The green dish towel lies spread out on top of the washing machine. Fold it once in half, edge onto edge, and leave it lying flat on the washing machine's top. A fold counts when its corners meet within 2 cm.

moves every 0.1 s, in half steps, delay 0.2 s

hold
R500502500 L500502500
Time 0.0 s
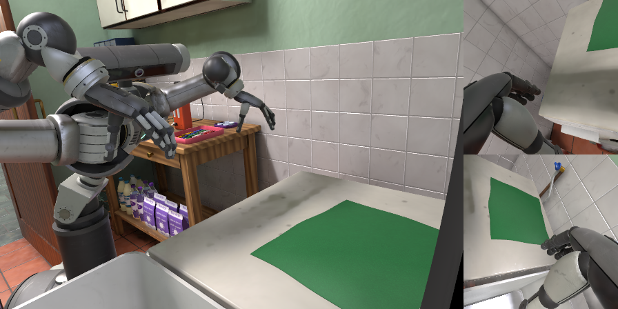C517 R459533374501600500600499500080t513490603i518589604m503590605r489590602l476588586e364520371 L511552489500600500400500500081t513510603i518411604m503410605r489410602l476412586e487518569

hold
R502502500e498490494 L500502500e492494502
Re496482488 L500502500e484486502
Re494478486 Le480484502
Re494478486 L500506500e480484502
Re494476484 L504508500500500502500e478482500
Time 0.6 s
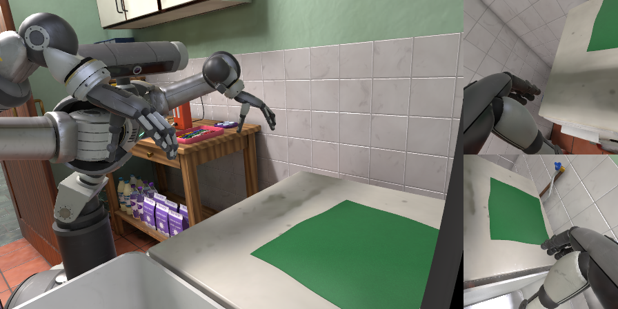C517 R459533374501600500600499500080t513490603i518589604m503590605r489590602l476588586e363517369 L511552489500600500400500500081t513510603i518411604m503410605r489410602l476412586e484516569

R502504500e492472482 Le474478500
Re492468482 Le470474500
Re494468480 Le470472498
Re496468480 Le470474496
Re496468480 Le470474496
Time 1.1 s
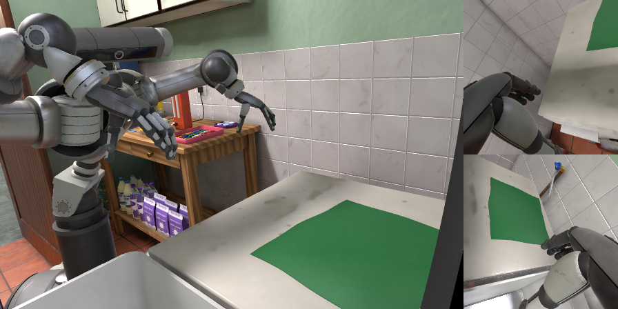C517 R459534374501600500600499500080t513490603i518589604m503590605r489590602l476588586e361510364 L511553489500600500400500500081t513510603i518411604m503410605r489410602l476412586e477509569

Re496468482 L500500500e470472494
R498500500e496468484 Le470472494
Re496470484 Le472474492
Re498470484 L500500500e472474492
Re498472488 Le476474492
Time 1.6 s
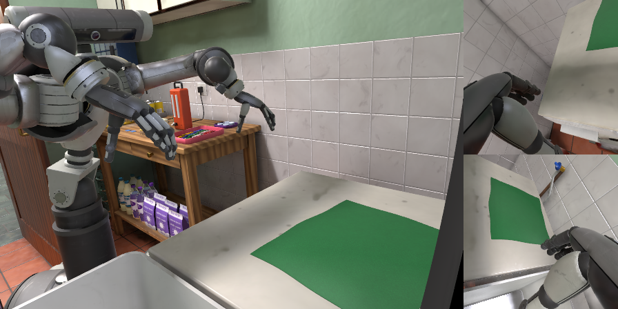C517 R460534374500600500600500500080t513490603i518589604m503590605r489590602l476588586e360501359 L511553489499600500400499500081t513510603i518411604m503410605r489410602l476412586e469501567

R498498500e498476490 Le480478494
Re498482492 L500500500e484484494
Re498484494 Le486484496
L500496500500500498500
Re498490498 L500496500e494492498
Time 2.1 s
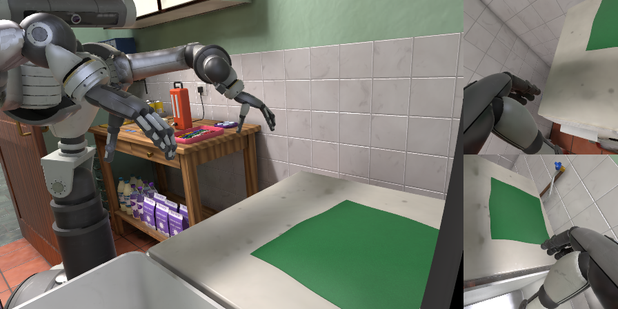C517 R460534374500600500600500500080t513490603i518589604m503590605r489590602l476588586e359495357 L511553489499600500400499500081t513510603i518411604m503410605r489410602l476412586e464496565

R500498500 Le494494500
L500496500
hold
hold
R502498500
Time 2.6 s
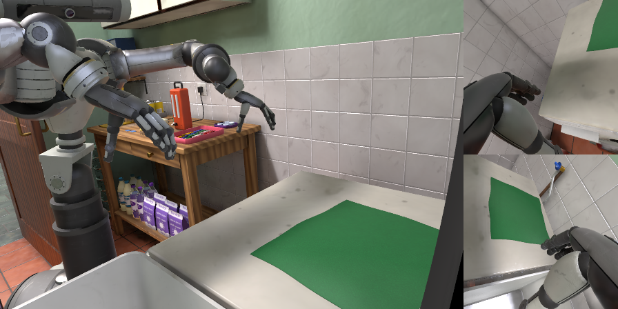C517 R459534374501600500600499500080t513490603i518589604m503590605r489590602l476588586e359493356 L511553489500600500400500500081t513510603i518411604m503410605r489410602l476412586e463495564

hold
R504500502 L500502502500504498500t500497501i500503501m500504500r500504500l500503502
R514506506500498500500 L502508504500510494500t500493501i500507501m500507500r500507500l500505503
R524510510500494500500 L506516508498516488500t500490501i500510501m500510500r500510500l500508504
R530512514500494500500 L508522512498522484500t500489500i500511500m500511500r500511500l500508504
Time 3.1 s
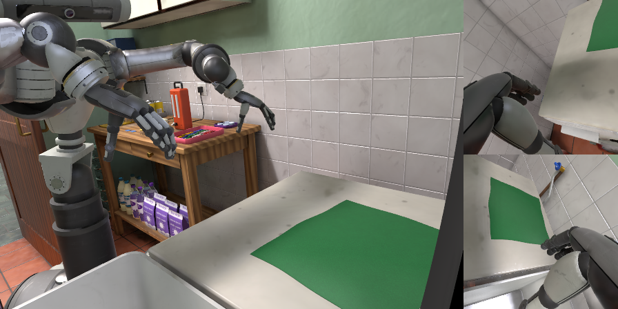C517 R461534375501600500600499501080t513490603i518589604m503590605r489590602l476588586e361493356 L511553490502600500400502504081t513508604i518414605m503414605r490414602l476414587e462495565

R534514516500494500500 L506526512496528482500t500489500i500510500m500511500r500511500l500509503
R538516518500492500500 L508526512496530480500t500489501i500505501m500503500r500506500l500505502
R538518518500492500500 L508528514494530480500t500499500i500501500m500501500r500501500l500499500
R538518518500494500500 L508528514494530482500t500499500i500502500m500502500r500501500l501500500e480524538
R538516518500494498500 L508528514492530482500t500489499i500504500m500504500l500502500e478524536
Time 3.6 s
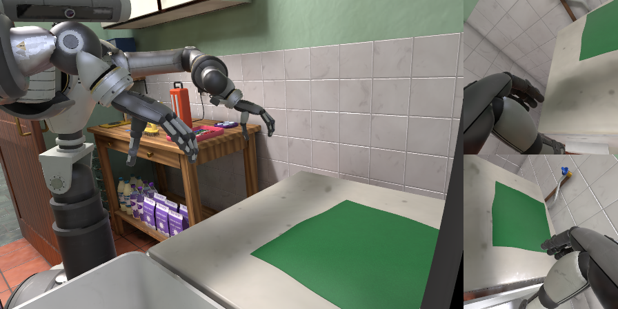C517 R469538379500600500600500507080t513490603i518589604m503590605r489590602l476588586e372495353 L514560492517598495405518526055t513493605i518426606m503425605r490426602l476424591e458502575

R540516516500492498500 L510528514490530482500t501472495i500512499m500508499r500502500l500503501
R538516518500492500500 L510528516490528482500t500501500i500500499m500501500
R538516518500492500500 L510530516490528482500
R540518518500492500500 L510530514488530484500i500494500
R542518520500492500500 L510530514488530484500
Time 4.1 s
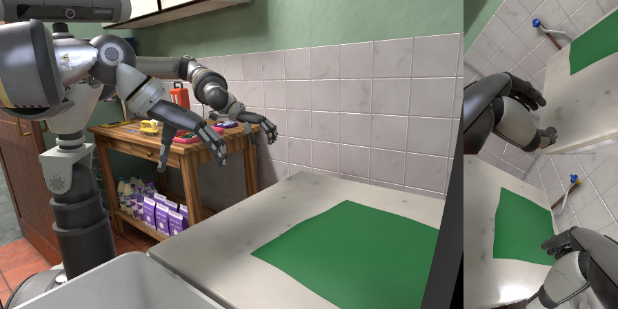C517 R480543384500600500599500514080t513490603i518589604m503590605r489590602l476588586e384499352 L517567496531593481420536549037t513481604i518433605m503430605r490427602l477427592e451511584

R544520520500492498500 L510530514486530484500
R546522522500490498500 L510530516484530486500
R550524524500490500500 L510532516484530488500
R556528526500490500500 L512534516484530488500
R564532530500488500500 L512538514484530488500
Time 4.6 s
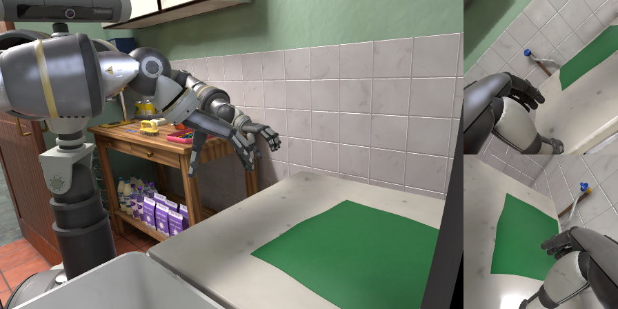C517 R492548390501600500597499523080t513490603i518589604m503590605r489590602l476588586e399504353 L519576499535585460443553563052t513493605i518428605m503428605r490427602l477427592e444525588

R572538534500486500500e578522522 L512540514484528490500
R580544536500484500500 L510538512484524492500
R584546539500482498500 L508534510486520492500
R584552541500484498500 L504532506492514496500
R584550541500484498500 L502526504496508498500
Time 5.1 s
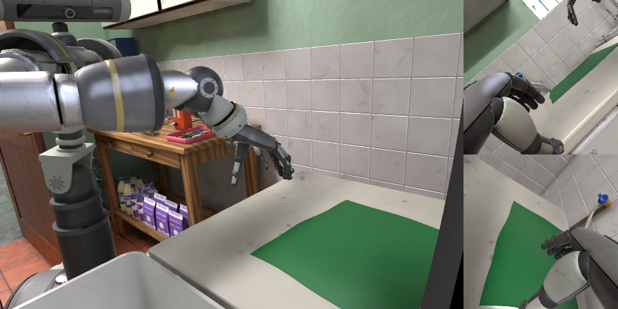C517 R512558399500600500594500535080t513490603i518589604m503590605r489590602l476588586e421511360 L522586503530574440466567566052t513493605i518428605m503428605r490427602l477427592e442539581

R582550538500484498500 L500522502
R580550538500484500500 L500520500
R572544534498486500500 L502520498
R562538528498488498500 L502518500
R548530522500490498500e548514552 L500512500
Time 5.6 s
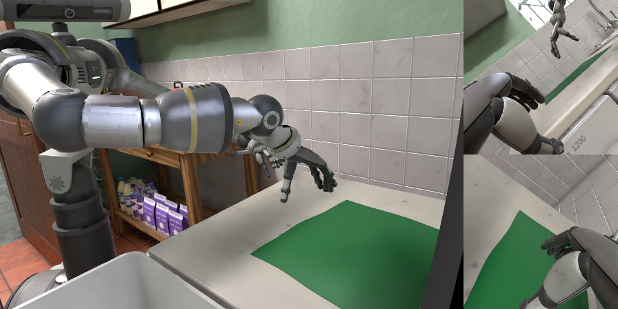C517 R536573411500600500586500551080t513490603i518589604m503590605r489590602l476588586e442521377 L523593503528572437471569566052t513493605i518428605m503428605r490427602l477427592e443543576

R536522518500494500500 L500508500
R524514510500496500500 L500506500
hold
hold
hold
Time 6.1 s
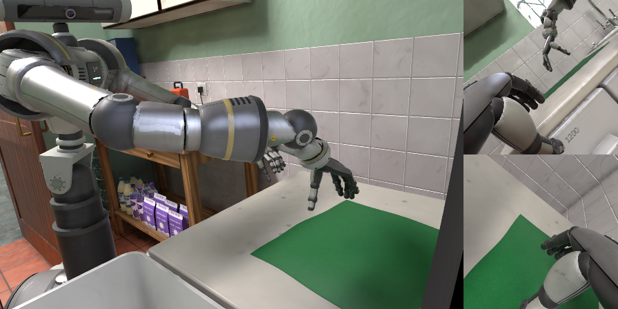C517 R545579415500600501583499556080t513490603i518589604m503590605r489590602l476588586e451523387 L523595503528572437471569566052t513493605i518428605m503428605r490427602l477427592e443545575

hold
R502512502
R500528502
R500542504
R500542504
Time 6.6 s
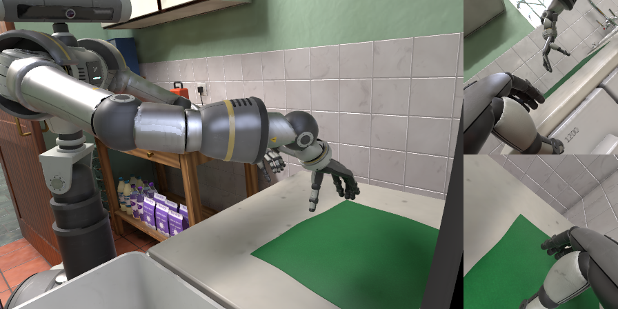C517 R545581415501600500583499556080t513490603i518589604m503590605r489590602l476588586e451525388 L523595503528572437471569566052t513493605i518428605m503428605r490427602l477427592e443545575

R500532504
R500522502
R500516500
R500512498
hold
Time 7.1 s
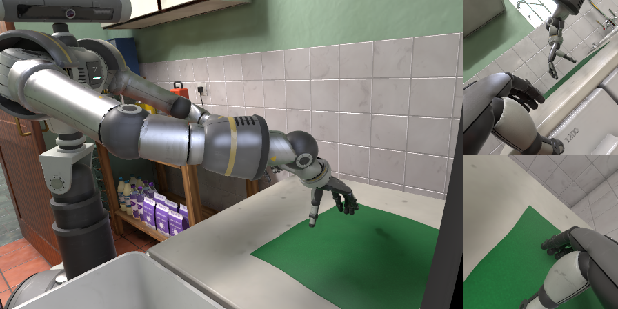C517 R545590416501600501583499556080t513490603i518589604m503590605r489590602l476588586e451529391 L523595503528572437471569566052t513493605i518428605m503428605r490427602l477427592e443545575

R500502500
R500502500
R500504502
R496504508
R488502516
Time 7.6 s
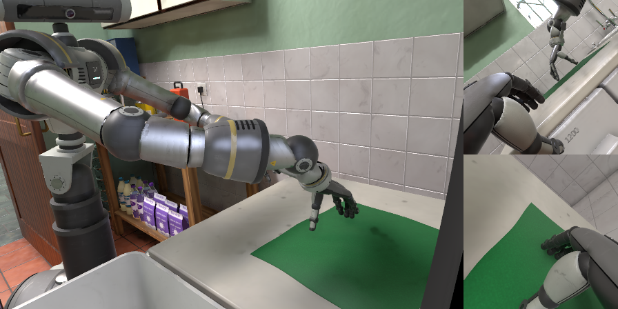C517 R545591416501600501583499556080t513490603i518589604m503590605r489590602l476588586e451529392 L523595503528572437471569566052t513493605i518428605m503428605r490427602l477427592e443545575

R482502522500498500500
R480504526
R480504532500498500500
R478502536
R474502538500498500500
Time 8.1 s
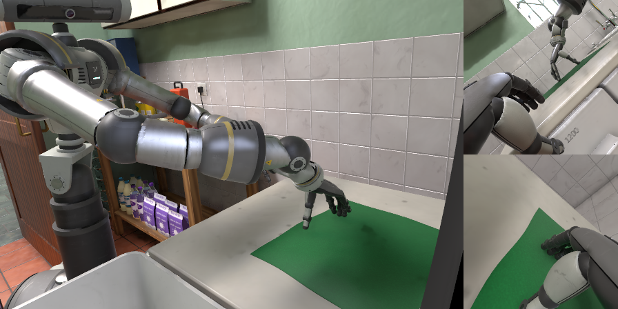C517 R540592422501600500582499557080t513490603i518589604m503590605r489590602l476588586e449530388 L523595503528572437471569566052t513493605i518428605m503428605r490427602l477427592e443545575

R472502540500496498500
R470504542
R470504544500498500500
R470504546
R468504546500496502500
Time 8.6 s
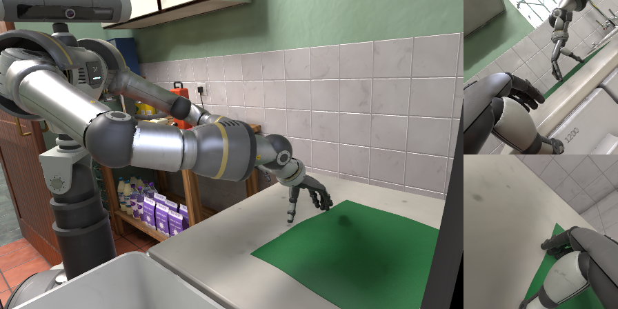C517 R532593434502600500581499559080t513490603i518589604m503590605r489590602l476588586e446530385 L523595503528572437471569566052t513493605i518428605m503428605r490427602l477427592e443545575

R468506546
R470506546500498500500
R470508546500498500500
R468508546500496500500
R468508544
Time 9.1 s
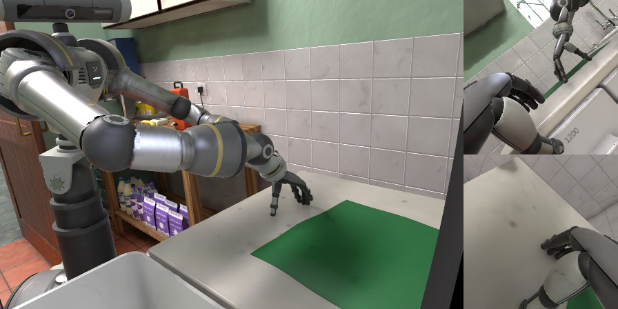C517 R524594445501600500580499560080t513490603i518589604m503590605r489590602l476588586e445532385 L523595503528572437471569566052t513493605i518428605m503428605r490427602l477427592e443545575

R470510542500498500500
R472508542500496502500
R472508540m502498501
R472508538m502497501
R474508534498498502500
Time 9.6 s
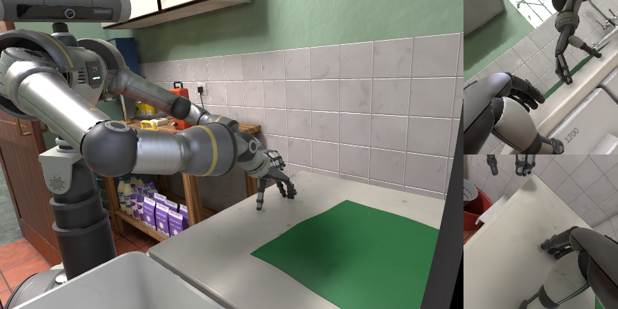C517 R517595457502600501578498563080t512489603i518589604m502592604r489590602l476588586e445535386 L523595503528572437471569566052t513493605i518428605m503428605r490427602l477427592e443545575

R478508530498496502500m502496501
R480508526
R484508518m503496502
R492508510t501501500m503495502
hold
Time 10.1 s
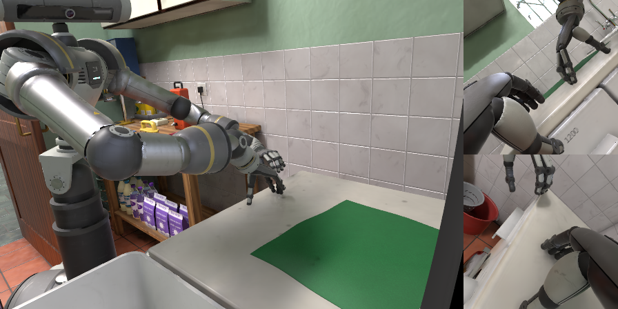C517 R511595464503600501577498564080t512489603i518589604m502591604r489590602l476588586e445537388 L523595503528572437471569566052t513493605i518428605m503428605r490427602l477427592e443545575

hold
R496506500t501500500
R496490500500498504500
R502468496
R520454474500500502500t499500500m500499500
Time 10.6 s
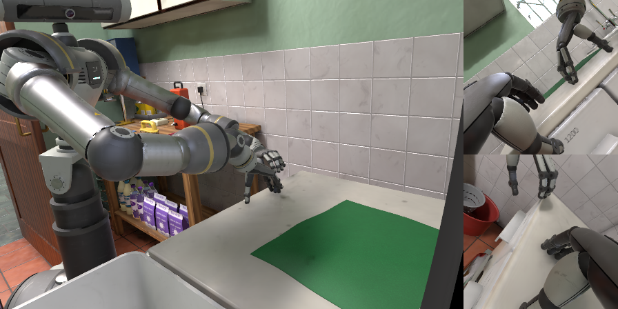C517 R510593465501600501577498564080t513490603i518589604m505587606r489590602l476588586e445537388 L523595503528572437471569566052t513493605i518428605m503428605r490427602l477427592e443545575

R534456452500502502500t499500500m499502499
R546472432500504502500m498503499
R552486422
R556494418500504500500
R556498418500504500500
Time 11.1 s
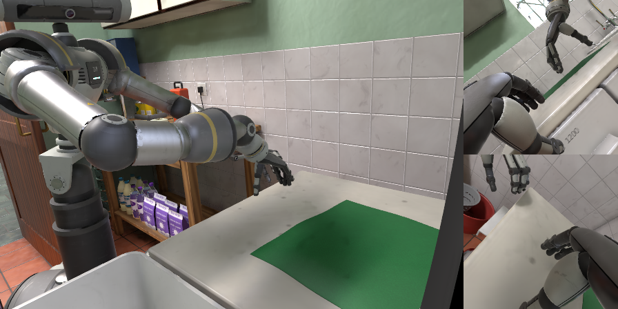C517 R521585449500600501578499562080t512490603i518589604m503589605r489590602l476588586e445530383 L523595503528572437471569566052t513493605i518428605m503428605r490427602l477427592e443545575

R557502416500504500500e506488500
R557502416500504500500
R554504418500504500500
R552508422500504500500
R548516428
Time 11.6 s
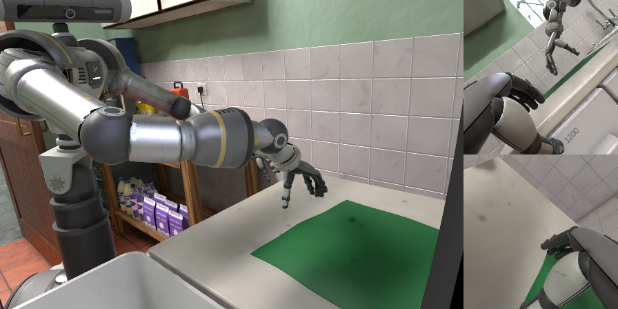C517 R537585427500600501581499559080t512490603i518589604m503589605r489590602l476588586e447528384 L523595503528572437471569566052t513493605i518428605m503428605r490427602l477427592e443545575

R540524440498502500500
R524536462498502500500
R510542484
R502536496
R500526500
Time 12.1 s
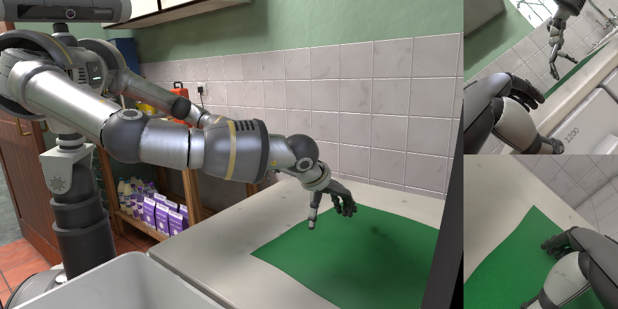C517 R544594416500600501581500558080t512490603i518589604m503589605r489590602l476588586e451532393 L523595503528572437471569566052t513493605i518428605m503428605r490427602l477427592e443545575

R498516500
hold
Rt501500500
hold
Rm500501501
